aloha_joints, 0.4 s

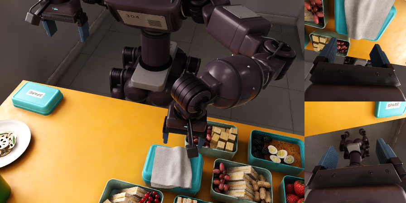R joints 150 70 -81 109 -61 97 -106, 625 -114 333, 0 0 -100, 0 -100 0, 94. L joints 108 70 -54 88 90 -101 49, 786 270 166, 0 -1 -100, 10 -100 1, 82. Torso joints 83. Camera 1205 296 754, -66 -18 -73, -26 97 0
[1.878, 1.227, -0.951, 1.544, 1.569, -1.766, 0.851, 0.87, 2.611, 1.217, -1.416, 1.909, -1.061, 1.701, -1.853, 1.00, 0.083]

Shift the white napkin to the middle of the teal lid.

[1.901, 1.266, -0.944, 1.603, 1.613, -1.793, 0.889, 0.87, 2.611, 1.217, -1.416, 1.909, -1.062, 1.701, -1.853, 1.00, 0.083]
